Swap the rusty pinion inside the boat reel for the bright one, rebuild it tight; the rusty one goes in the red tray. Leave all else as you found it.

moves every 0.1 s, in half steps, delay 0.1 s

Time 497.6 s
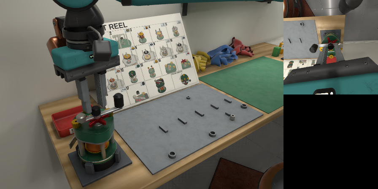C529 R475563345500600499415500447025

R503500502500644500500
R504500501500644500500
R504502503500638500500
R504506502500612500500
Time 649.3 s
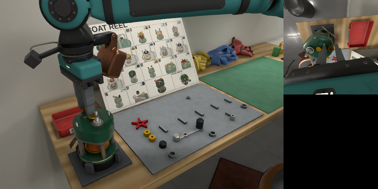C529 R465573359500600500434500575019

hold
hold
R504500501500476500494
R504500501500432500500
R504500501500390500500
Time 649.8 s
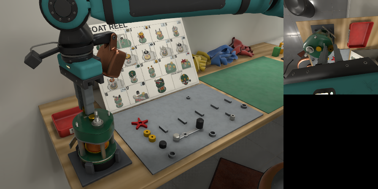C529 R465573359500600500425500566019

R504500502500364500500
R503500501500356500500
R503498501500352500500
R502498502500352500500
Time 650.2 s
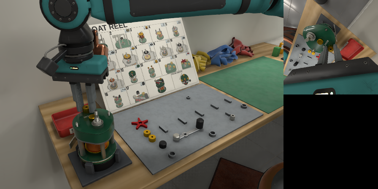C529 R466573359500600500400500505019

R504498502500352500500
R504498501500354500500
R502498501500354500500
R502498501500354500500
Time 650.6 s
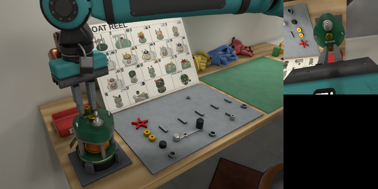C529 R466573359500600500429500429019

R501498502500354500500
R501500502500354500500
R502500501500354500500
R502500502500354500500
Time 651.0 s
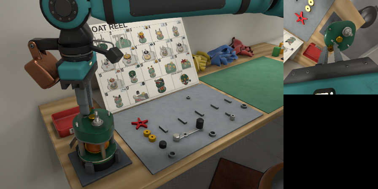C529 R466573360500600500515500401019

R502500500500354500500
R502500501500354500500
R502500501500352500500
R501500501500352500500
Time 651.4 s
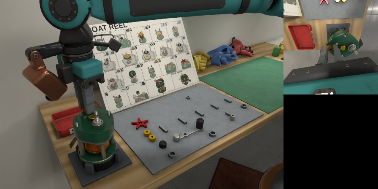C529 R466573360500600501577500436019

R501500502500354500500
R503500501500354500500
R502500502500354500500
R502500500500354500500
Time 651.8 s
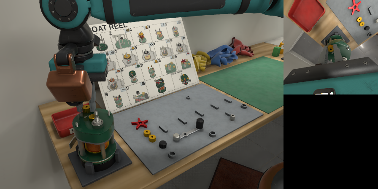C529 R466573360500600500599500514019

R502500500500354500500
R502500501500378500500
R502500501500422500500
hold
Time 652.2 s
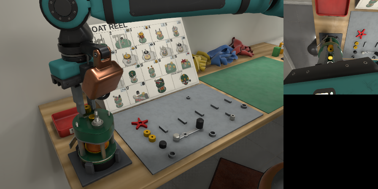C529 R465573360499600500562500579019

hold
hold
hold
R503500501500500500514
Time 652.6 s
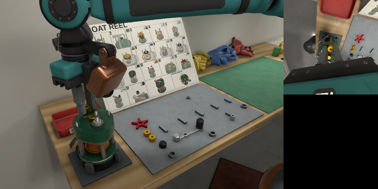C529 R465573360499600500554500584019

R503500501500500500507
hold
hold
R501500502500508500500
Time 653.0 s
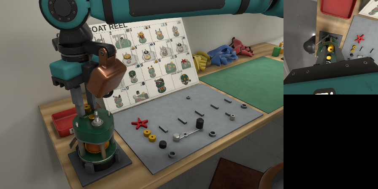C529 R465573360500600500554500584026

R501500502500546500500
R501498502500590500500
R504498502500624500500
R504498501500640500500
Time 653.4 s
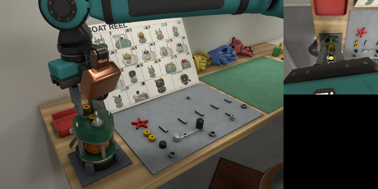C529 R465573360500600500576500565026

R504500501500646500500
R502500501499646502500
R502500500500646502500
R502498502500646502500
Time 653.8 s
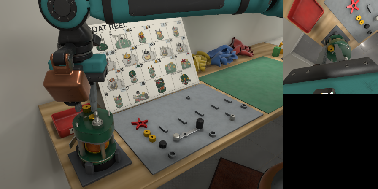C529 R466573360500600500599500488026

R502498502500646500500
R503500501500646500500
R501500502500646500500
R501500501500646500500
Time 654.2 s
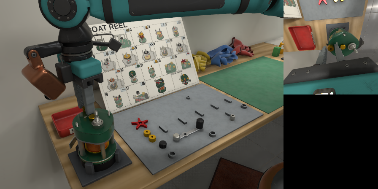C529 R466573360501600500550500413026

R503500502500646500500
R504500501500648500500
R504498502500648500500
R502498502502646502500
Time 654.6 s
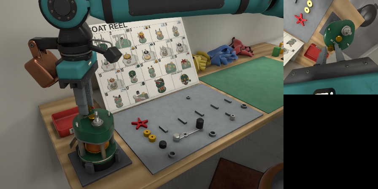C529 R466573359501600500479500402026

R503500503503646501500
R504502502500646500500
R504502502500646500500
R503502500500646500500
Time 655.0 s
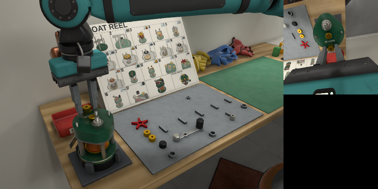C529 R466573359500600500414500449026

R503500499500646500500
R500500500500646500500
R502500500500646500500
R502500502500640500500
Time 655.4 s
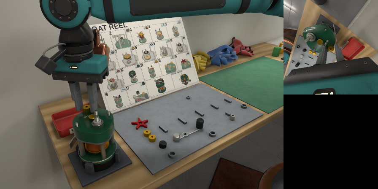C529 R465573359500600500404500529026

R503500501500600500500
R501500502500556500500
hold
hold
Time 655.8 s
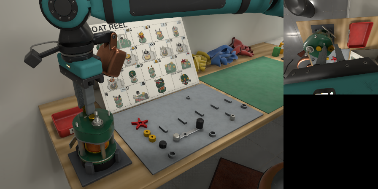C529 R465573359500600500433500574026

hold
hold
R504500501500500500488
hold
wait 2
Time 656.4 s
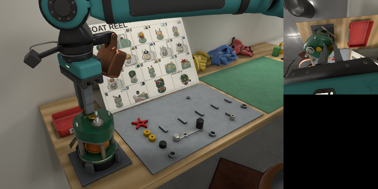C529 R465573359500600500434500575019

R502500501500476500500
R503500503500430500495
R503500503500390500500
R504498502500366500500
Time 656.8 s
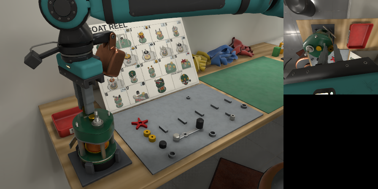C529 R465573359500600500420500560018

R504498502500358500500
R503498501500354500500
R502498502500354500500
R502498502500354500500
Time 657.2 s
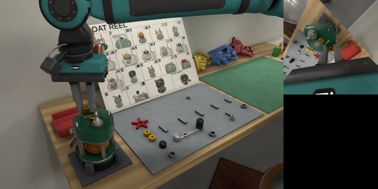C529 R466573359500600500400500494018

R501498502500354500500
R503498504500354500500
R503498503500352500500
R503498503500352500500
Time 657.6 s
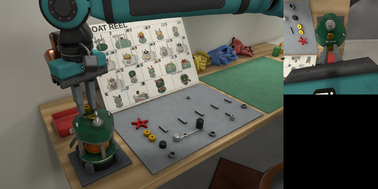C529 R466573359501600500437501423018

R504498503500354500500
R503498503500354500500
R504498502500354500500
R504498503500354500500
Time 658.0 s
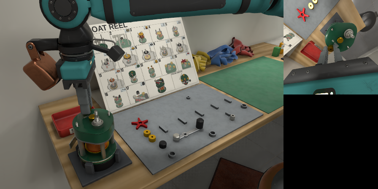C529 R466573360500600501515501401018

R504500501500354500500
R503500502500354500500
R503500503500354500500
R503500501499354498500
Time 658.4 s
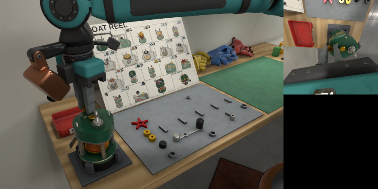C529 R466573360499600501588501453018

R503500501499352498500
R502500502500352498500
R502500500500354500500
R502500500500354500500
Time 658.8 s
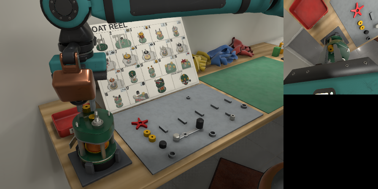C529 R466573360499600500597501524018

R503500499500378500500
R503500500500422500500
hold
hold
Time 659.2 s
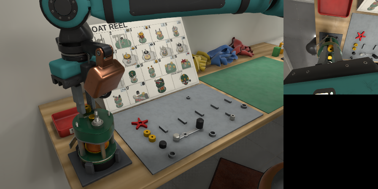C529 R465573360499600500558501581018

hold
hold
R503500501500500500514
R503500501500500500507
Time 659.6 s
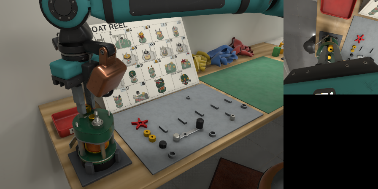C529 R465573360499600500554500584018

hold
hold
R503500501500508500500
R504500502500546500500
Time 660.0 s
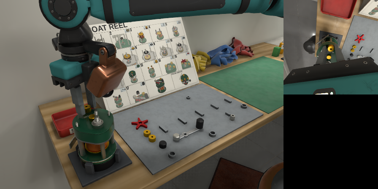C529 R465573360500600500554500584025

R504498502500592500500
R504498502500626500500
R503498503500640500500
R502500501500646500500
